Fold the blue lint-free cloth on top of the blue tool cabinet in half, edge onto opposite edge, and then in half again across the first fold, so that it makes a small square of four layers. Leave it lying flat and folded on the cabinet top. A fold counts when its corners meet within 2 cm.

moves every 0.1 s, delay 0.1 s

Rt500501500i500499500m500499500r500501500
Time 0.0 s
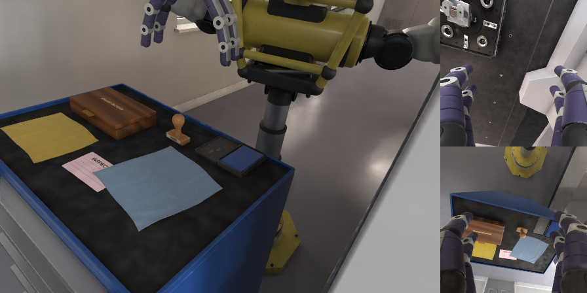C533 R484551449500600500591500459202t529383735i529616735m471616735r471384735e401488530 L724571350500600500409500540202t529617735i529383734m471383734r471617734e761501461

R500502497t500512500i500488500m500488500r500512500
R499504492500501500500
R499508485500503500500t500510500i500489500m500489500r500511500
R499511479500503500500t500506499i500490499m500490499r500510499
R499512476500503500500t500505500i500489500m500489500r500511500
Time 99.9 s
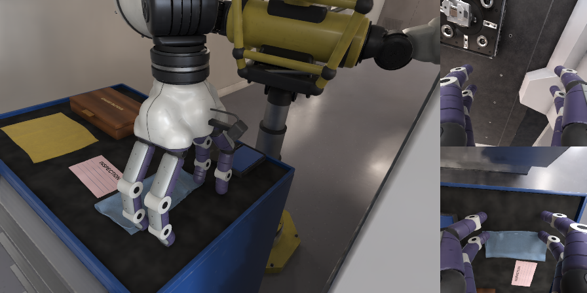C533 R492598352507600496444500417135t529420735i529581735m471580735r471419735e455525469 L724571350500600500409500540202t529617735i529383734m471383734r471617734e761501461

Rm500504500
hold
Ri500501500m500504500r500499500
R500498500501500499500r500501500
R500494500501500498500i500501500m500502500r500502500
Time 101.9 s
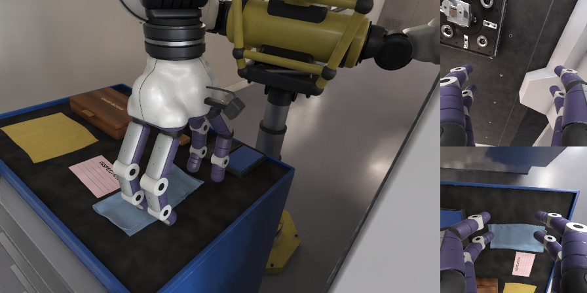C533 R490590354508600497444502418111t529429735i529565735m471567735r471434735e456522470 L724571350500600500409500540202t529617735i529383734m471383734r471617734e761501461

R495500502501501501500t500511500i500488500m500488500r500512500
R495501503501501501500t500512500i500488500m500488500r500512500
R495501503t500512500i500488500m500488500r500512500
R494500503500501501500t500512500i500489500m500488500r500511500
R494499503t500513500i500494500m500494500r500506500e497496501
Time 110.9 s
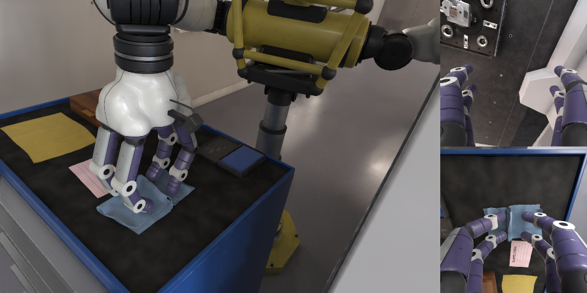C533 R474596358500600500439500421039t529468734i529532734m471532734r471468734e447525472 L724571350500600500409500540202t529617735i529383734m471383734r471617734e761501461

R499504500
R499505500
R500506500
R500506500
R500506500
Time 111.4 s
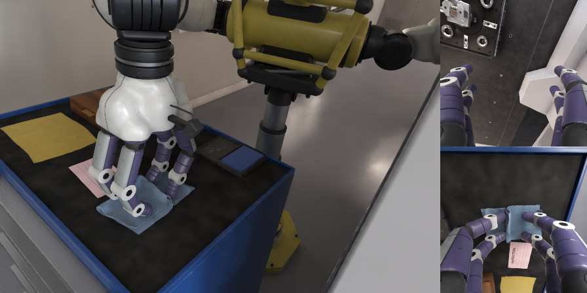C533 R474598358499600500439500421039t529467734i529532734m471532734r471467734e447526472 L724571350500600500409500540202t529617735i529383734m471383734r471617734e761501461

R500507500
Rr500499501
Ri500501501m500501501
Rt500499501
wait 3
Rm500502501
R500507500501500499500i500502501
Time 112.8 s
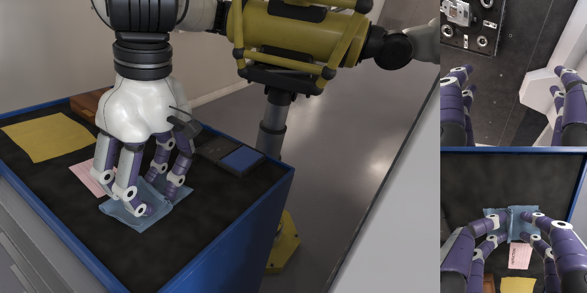C533 R474598358500600500439500421029t529473734i529528734m471528734r471472734e447526472 L724571350500600500409500540202t529617735i529383734m471383734r471617734e761501461

R500507500t500520492i500472489m500472489r500529489
R500507500t500519493i500473489m500473489r500527489
Rt500515494i500478491m500478491r500522491
R499505500t500515494i500479491m500478490r500523490
R499506500t500515494i500478491m500477490
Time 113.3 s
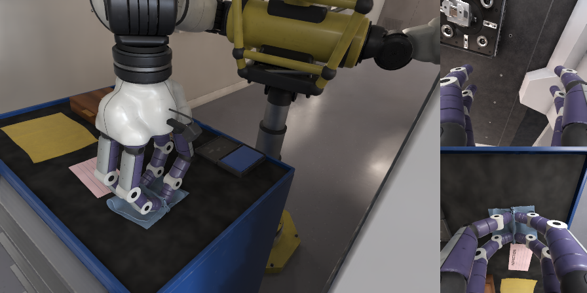C533 R474600358501600501439501421001t529486730i529512729m471513729r471487729e447527472 L724571350500600500409500540202t529617735i529383734m471383734r471617734e761501461

Rt500516493i500477490m500476489r500524489
hold
R500507500t500516493
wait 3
R500494500500500501500
R500486500499500501500
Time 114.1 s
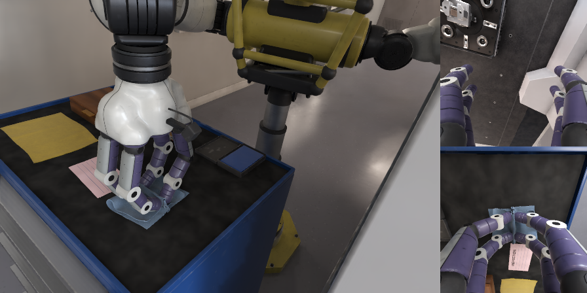C533 R474599358501600501439501421000t529486731i529512729m471513730r471487730e447527472 L724571350500600500409500540202t529617735i529383734m471383734r471617734e761501461

R500477500497500501500t500517493r500525489
R500472501494500500500i500476489m500475489
R497468499492500498500e479482515
R493467495491500496500t500518492m500474488r500526488e478483517
R488470488489499496500i500475489
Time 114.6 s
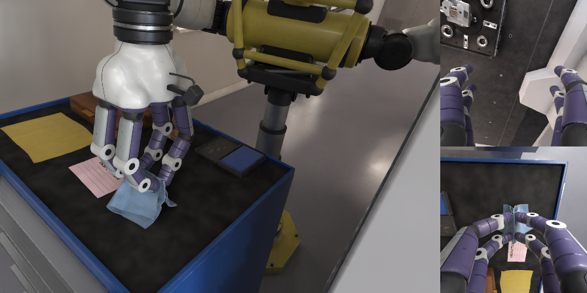C533 R473586357501600491439494421000t529486731i529512730m471513731r471487731e441521476 L724571350500600500409500540202t529617735i529383734m471383734r471617734e761501461

R483477482488499497500i500475488
R480487478489499499500t500519492i500474488m500473488
R480493477491499500500m500473487
R484499481493499501500r500527487
R489502487t500520491i500473487m500472487r500528487
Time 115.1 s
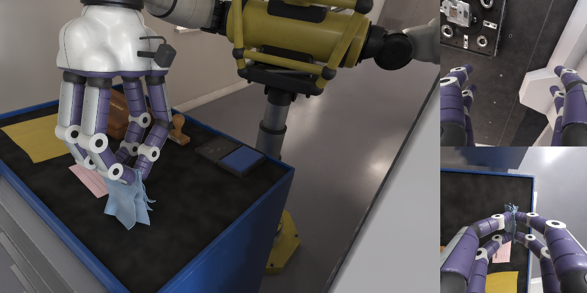C533 R465576346505597474440482422000t529487732i529513731m471512731r471487731e434518480 L724571350500600500409500540202t529617735i529383734m471383734r471617734e761501461

R494502493
Ri500472487
Rm500472486
R500500500499501501500r500529486
Rm500471486
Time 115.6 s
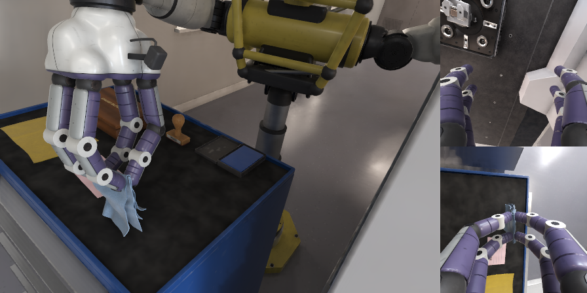C533 R463577343504596472440480422000t529487732i529513731m471512732r471487731e434519480 L724571350500600500409500540202t529617735i529383734m471383734r471617734e761501461

R500500500499500500500
hold
Ri500471486
Rt500521490
hold
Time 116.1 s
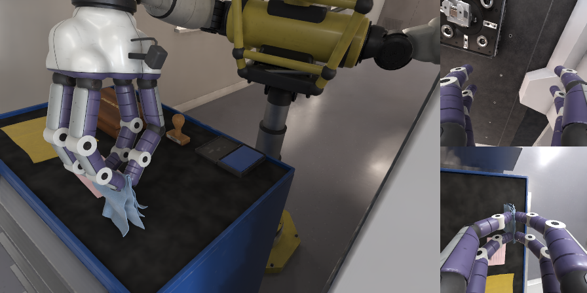C533 R463577343504596471440479423000t529487733i529512731m471512732r471487732e433519481 L724571350500600500409500540202t529617735i529383734m471383734r471617734e761501461

hold
hold
R504503504499500501500
R509507510497500502500e483496512
R514508518496500503500e476495518
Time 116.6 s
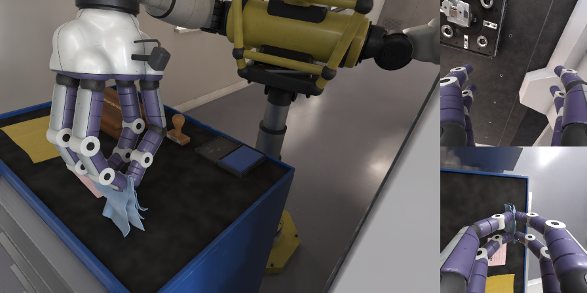C533 R464578344503595470440477423000t529487733i529513731m471512732r471487732e432519481 L724571350500600500409500540202t529617735i529383734m471383734r471617734e761501461

R518507524496500503500e475494520
R522508527496499503500e477494519
R522508527496499503500e481494517
R521509525496500504500e486494514
R520512524497500506500e492493510
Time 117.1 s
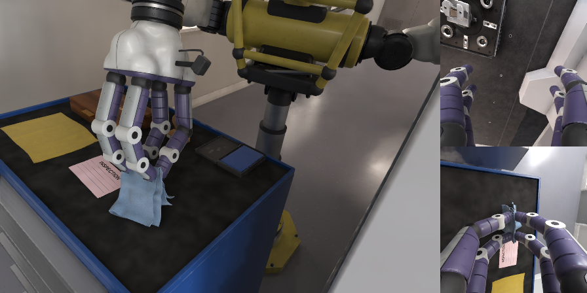C533 R473582357495592460442465426000t529487733i529513732m471513732r471487732e420515491 L724571350499600500409500540202t529617735i529383734m471383734r471617734e761502461

R520514522498501508500e502489503
R517515519499503509500
R512510512501502506500
R503503504
R499500500502500500500
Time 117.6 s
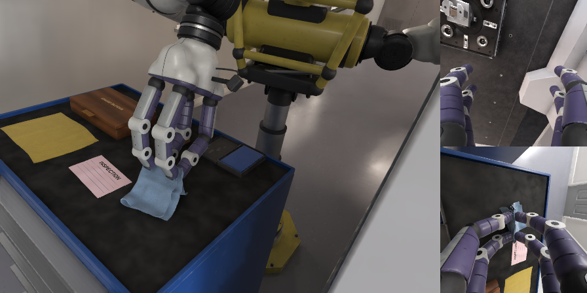C533 R481588366481588455446453430000t529487732i529513732m471513732r471487732e419510493 L724571350500600500409500540202t529617735i529383734m471383734r471617734e761501461

hold
hold
hold
hold
R497493497503500498500
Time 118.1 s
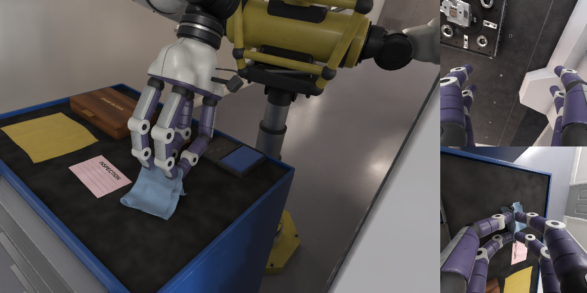C533 R481588366482588457446454430000t529487732i529513732m471513732r471487732e420510493 L724571350500600500409500541202t529617735i529383734m471383734r471617734e761501461

R494485493505500496500
R489476487506499494500
R485471482505499493500
R480471476504499492500
R476476472503499492500e511502491
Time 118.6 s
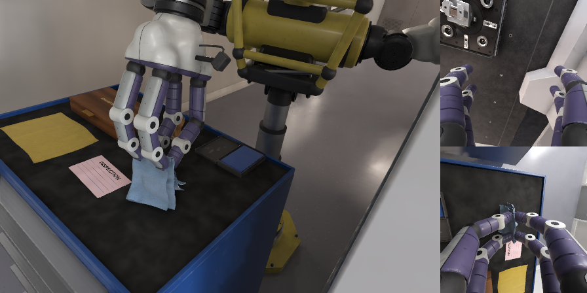C533 R476578360491593465443466425000t529487733i529513732m471513732r471487732e423511491 L724571350500600500409500540202t529617735i529383734m471383734r471617734e761501461

R473485469501499493500
R473491468499500495500
R479497474
R484499480
R492500490
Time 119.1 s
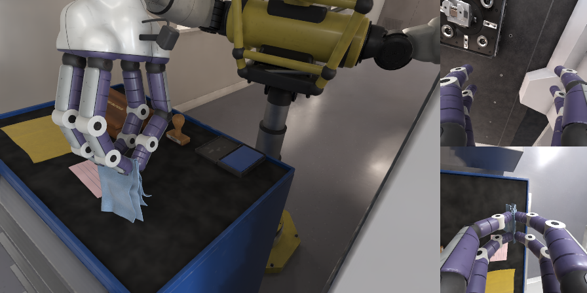C533 R465571345503595470441477423000t529487733i529513732m471513732r471487732e431515483 L724571350500600500409500540202t529617735i529383734m471383734r471617734e761501461

hold
hold
hold
hold
hold
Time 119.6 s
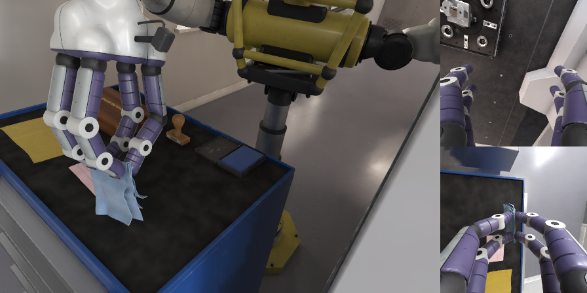C533 R463571344500595467441474424000t529487733i529513732m471513732r471487732e432515483 L724571350500600500409500540202t529617735i529383734m471383734r471617734e761501461

hold
hold
hold
hold
hold
hold
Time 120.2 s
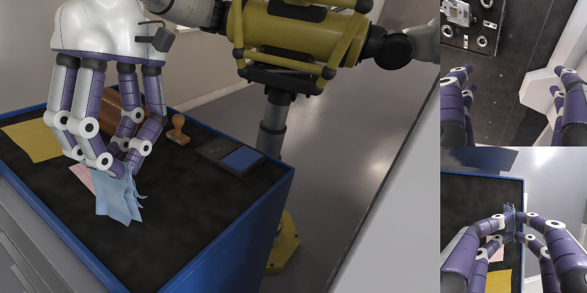C533 R463571344500594467441474424000t529487733i529513732m471513732r471487732e432515483 L724571350500600500409500540202t529617735i529383734m471383734r471617734e761501461

hold
hold
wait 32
R499500499
R495500493498501506500
R490500485496502513500
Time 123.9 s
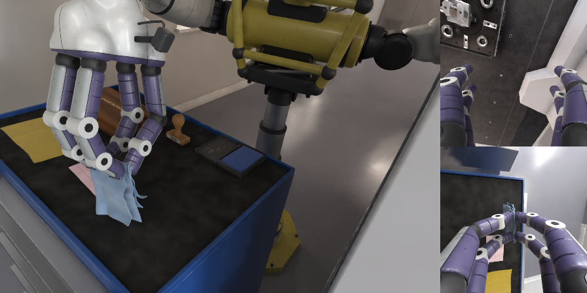C533 R462571343499594467441473424000t529487733i529513732m471513732r471487732e432515483 L724571350500600500409500540202t529617735i529383734m471383734r471617734e761501461

R485500477494503517500e519490492
R479502471493504518500e522492491
R476505468492504516500e521499489
R476509468492504515500e518505490
R479515474492503512500
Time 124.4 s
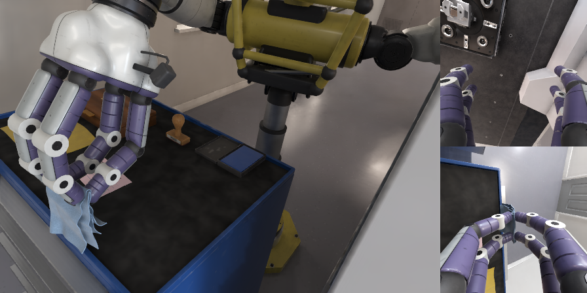C533 R452573329473587458447450431000t529487733i529513732m471513732r471487732e443513478 L724571350500600500409500540202t529617735i529383734m471383734r471617734e761501461

R484520480493502509500
R489524488
R495525493497500503500
R498518497r500529486
R499511499
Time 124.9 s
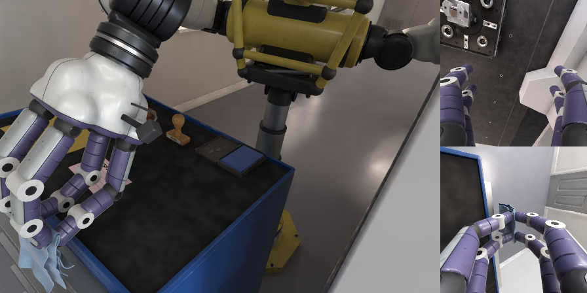C533 R446584321463580453451440436000t529487733i529513732m471513732r471488732e446520474 L724571350500600500409500540202t529617735i529383734m471383734r471617734e761501461

Rm500470485
hold
R500500500
hold
hold
hold
